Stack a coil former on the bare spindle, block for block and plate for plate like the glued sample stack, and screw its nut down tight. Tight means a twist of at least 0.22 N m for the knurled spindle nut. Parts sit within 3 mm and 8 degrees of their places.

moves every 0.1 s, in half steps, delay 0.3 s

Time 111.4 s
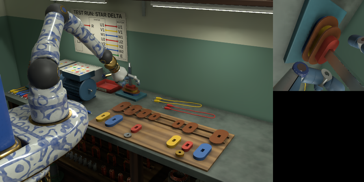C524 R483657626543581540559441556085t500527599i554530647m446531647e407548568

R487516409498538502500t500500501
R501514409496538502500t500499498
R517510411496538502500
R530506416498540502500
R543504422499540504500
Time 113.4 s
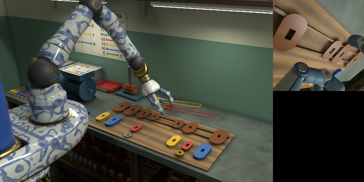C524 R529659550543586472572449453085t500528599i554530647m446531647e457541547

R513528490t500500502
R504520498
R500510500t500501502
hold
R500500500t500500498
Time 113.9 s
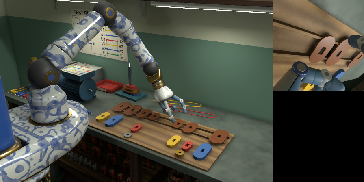C524 R537665544540587470569450448085t500528600i554530647m446531647e466546544

hold
hold
R498508500
R498516500500502498500
R500526500t500500501
R500532498
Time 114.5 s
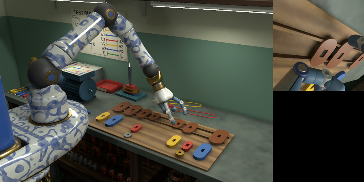C524 R537667543540587470569450448085t500528599i554530647m446531647e466548544

R500526498t500500502
R500516500
R500508500t500501502
hold
Rt500500498
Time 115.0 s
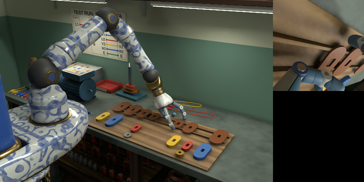C524 R537673543540586469568449447085t500528601i554530647m446531647e467553547

Rt500499497
Ri492496500m508495500
Ri483491500m516490500
Ri484491500m516491500
Ri487493500m513493500
Rt500500501i485492499m515493499
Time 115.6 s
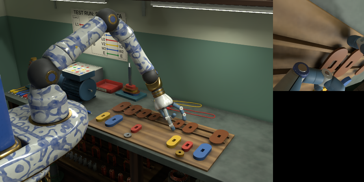C524 R537674543540586469568449447075t500528599i547527647m453527647e467553547

Ri484493498m516494498
Rt500500502
Rt500501502i485495498
Rt500501502m515496499
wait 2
R500492500
R498480502
R495460509500498500500
R488444520500494500500e475458493
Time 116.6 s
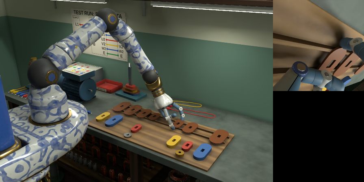C524 R537673543541586469568449447068t500529602i543522647m457522647e467552547

R478430535500486500500
R472424548500476500500
R468428550498468498500
R468432550498464498500
R468436550500462500500
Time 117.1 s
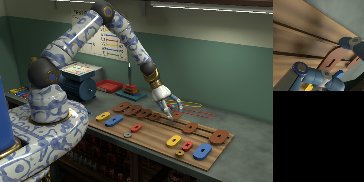C524 R534660549543586473572449453068t500529602i544521647m457521647e459540544

R468436550500462500500
R466440553500462500500e461458477
R463446559500462498500
R462452563500462498500
R462458563500464500500
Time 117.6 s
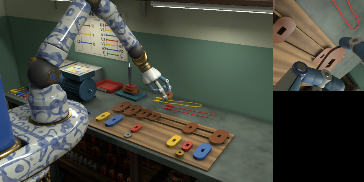C524 R526643562550585487582448477067t500529602i544521647m457521647e450529539

R460462568500462500500
R458468570500462500500
R457474572500462498500
R457476572502462498500
R457480574502462500500
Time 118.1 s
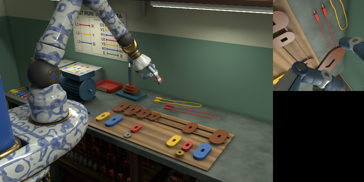C524 R516631579553585505584447507068t500529602i544521647m457521647e442521534

R457484574502462500500
R457486572500462500500
R455488574502460500500e503504506
R457490574502462500500
R455494576502464500500
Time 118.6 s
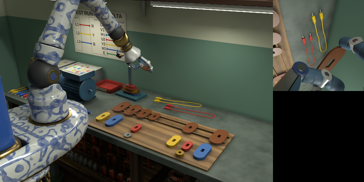C524 R503624601549584525575445538068t500529602i544521647m457521647e440519532

R457494574502470500500
R459496572502476500500
R463498561502486500500
R472498548502494500500
R480498533
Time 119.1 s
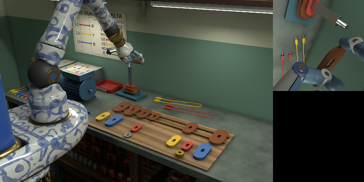C524 R491622621539583539559445559067t500529602i544521647m457521647e443522536

R486500520500498500500
hold
R500498502
R500498500502500500500
R500500500
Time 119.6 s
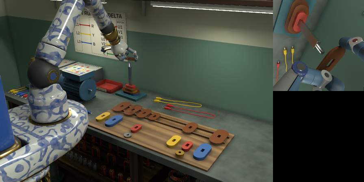C524 R485622632537583541556445562067t500529602i544521647m457521647e443525540

hold
hold
R499504496498502500500
R497510494496504502500
R498518496496504502500
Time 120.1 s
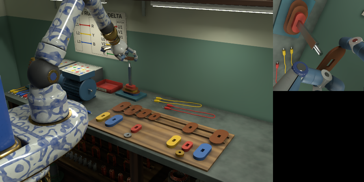C524 R485622632537583542556444561068t500529602i544521647m457521647e443525540

R500524498e494508515
R500522500
R498516500
R500508500
hold
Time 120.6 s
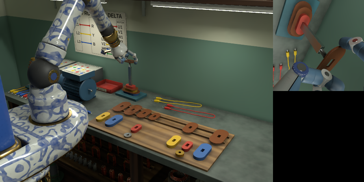C524 R485627631537584539558446561068t500529602i544521647m457521647e442527543

hold
hold
R500508500
R500518500
R500526500
R500530498
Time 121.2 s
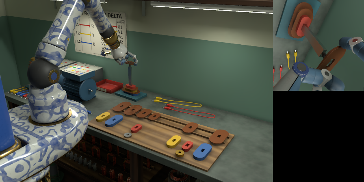C524 R485628631537584539558446561068t500529602i544521647m457521647e442527543

R500540498
R500550500
R500560500
R500568500
R500570500
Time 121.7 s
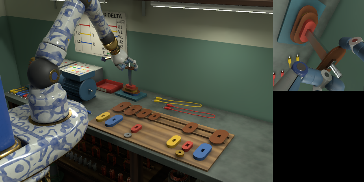C524 R484638631537584539558446561067t500529602i543521647m457521647e442531549

R500568500e462540551
R500554500e459536545
R500540500e468532534
R502528500e477524523
R502518500e484516516
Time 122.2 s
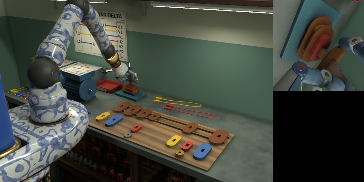C524 R484656631537584539558446561067t500529602i543520647m457521647e435541560

R500512500e489510509
R500508500e493508507
R500504500e497504504
Re498502502
hold
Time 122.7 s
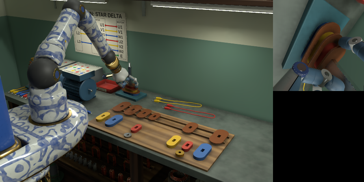C524 R484661631537584539558446561067t500529602i543520647m457521647e432545564

hold
Ri510506500m490506500
Ri509505501m483510499
Ri513507500
Ri509506500m488508498
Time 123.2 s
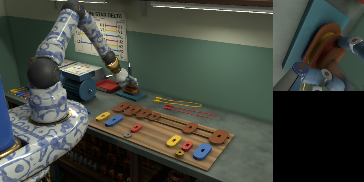C524 R484661631537584539558446561068t500529602i544520647m456521648e431545564

Ri506507500m499502499
Ri503506501m504500500
Ri503505501
Rt500499497i504504500m504500500
Ri505504500
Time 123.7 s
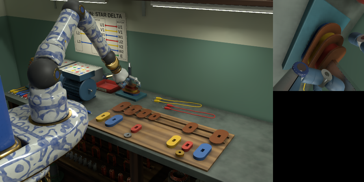C524 R484661631537584539558446561091t500529602i558531648m443531646e431545564

Ri505504499
Rt500499498i505503499
Ri505503499
R500498500
R500490500i504502499
R501478496t500500501i504502500
R504464483500496500500
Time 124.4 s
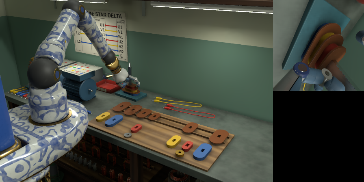C524 R484661631537584539558446561094t500527598i566538647m446531646e431545564

R504456469500490502500t500501502
R508460453502480504500
R513474442502470504500
R511486442501464506500t500499498e554468445
R509494446501462506500e575476436
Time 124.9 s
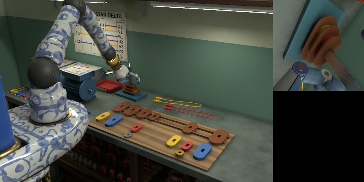C524 R485653627535584542555446564099t500528600i572541647m447531646e435536556

R510496450501460508500t500499497e575484438
R510498454501460508500e558492450
R508500453501462508500
R508502453501462508500
R508500455501462508500t500500501
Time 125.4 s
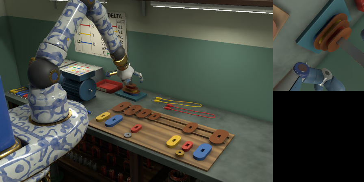C524 R488650613515585551533447578098t500527597i571541647m447531646e449531543

R510502454499462508500
R512502454499462506500
R510502454499460506500t500500501
R510502454499460506500t500501502
R511502456497462506500
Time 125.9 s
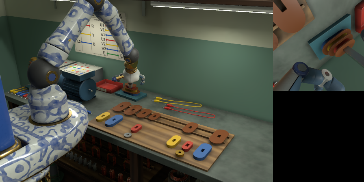C524 R489650601492585553508448585098t500527598i571541647m447531646e456532537

R511502456497462506500
R509502457497462506500t500499498
R511502456497462506500
R509502459497462506500t500499498
R509502459497464504500e519524506
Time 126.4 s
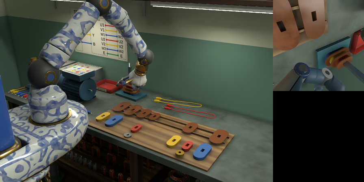C524 R492650589471585544480449584099t500528600i571541647m447531646e463536535

R509502459497464504500
R509502459495462505500
R509502459495462505500
R509502457495462505500t500500501
R509502459494462503500
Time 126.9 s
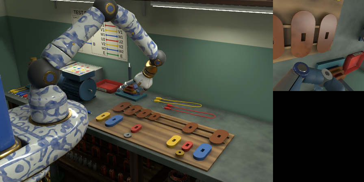C524 R493651578455584531457450575098t500527597i571541647m447531646e468541536

R507502457494462503500t500500501
R507502459494462503500t500501502
R507502457494462503500
R507502459494462503500
R507502459494462501500t500499498
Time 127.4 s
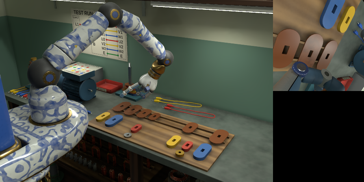C524 R495651566446584509435451558098t500527598i571541647m447531646e472546536

R507502459494462501500e496510517
R507502459492462501500t500499498
R507502459492462499500
R505502457494462499500
R505502457494462499500
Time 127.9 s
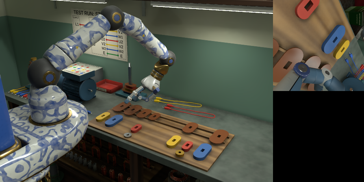C524 R497652554445582486419452535098t500527598i571541647m447531646e473550538

R507504457494462499500
R506508455494462499500t500500501
R508512449494466499500
R507516445494472499500t500501501
R506526453496480499500t500501501e511502489
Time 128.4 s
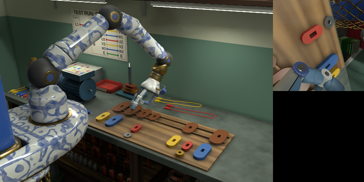C524 R500653540456581462411454505098t500527597i571541647m447531646e470549541

R504534469498490498500t500501502
R502530484500496498500t500500501
R501522496t500499498
R500510500
hold
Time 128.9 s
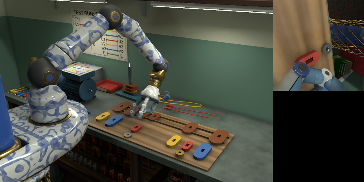C524 R502660529465580451412454490099t500528600i571541647m447531646e472550539

hold
hold
Rt500492517m506496500
R500500500t500489524
Rt500488524
Rt500483522
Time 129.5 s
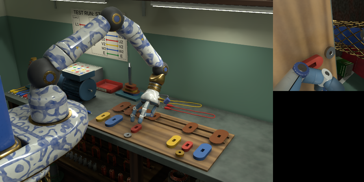C524 R502662529465580451411455489098t500527597i571541647m447531646e472551539

Rt500483518
Rt500487513
Rt500493507m501500500
Rt500496504
Rt500497504
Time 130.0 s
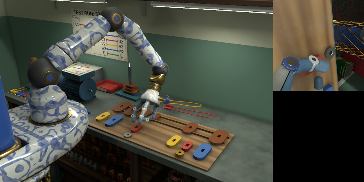C524 R502662529465580451411455489078t500504634i571541647m452527646e472551539

Rt500495505
Rt500494506
hold
R498500500t500497503
R492506503t500499501
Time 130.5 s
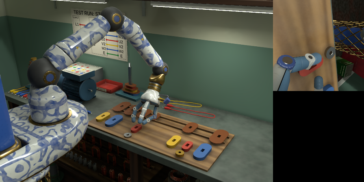C524 R502662529465580451411455489079t500495644i571541647m453528646e472551539

R485512506
R483524506
R483534506502502500500
R487530506
R491518505
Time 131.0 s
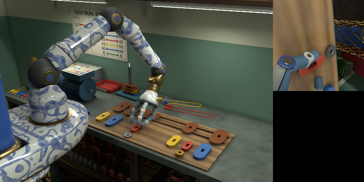C524 R500664529465580451411455489081t500492647i571541647m453528646e472551540

R495508505500500500500
hold
hold
hold
Rm512492501
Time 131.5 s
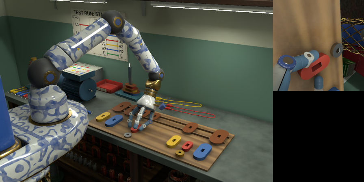C524 R497669531465580452411455490081t500492647i571541647m453528646e473554542

Rm510493502
Rm510494501
Rm511494501
Rm511494500
Rm511494500
Rm512492498
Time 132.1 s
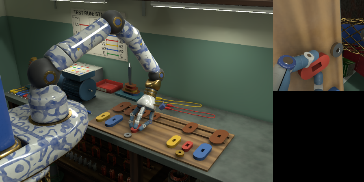C524 R497669531465580452411455490072t500492647i571541647m465520648e473554542

Rm512492497
Rt500503498
Rt500504497
Rt500506497
Rt500508497
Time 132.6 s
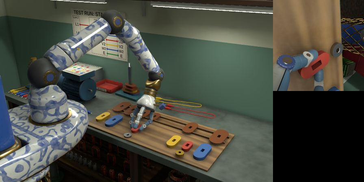C524 R497669531465580452411455490069t500490647i571541647m470519649e473554542

R500498500
R500490500
R500478502
R500464514500502500500
R498454532500506500500
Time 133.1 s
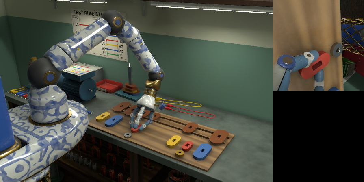C524 R497669531465580452411455490068t500492647i571541647m470519649e473554542

R499448555500518502500
R499450569498528502500
R499456573498534502500
R497464571500538500500
R497466569500538500500
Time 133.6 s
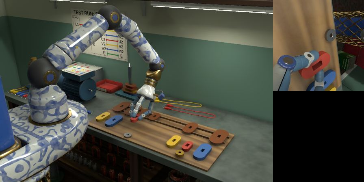C524 R497658539461581456411455497068t500492647i571541647m469520649e470549541

R498468567500538502500
R499468569500540502500
R498468567500540502500e501510506
R496466567500540502500
R496466567500540502500
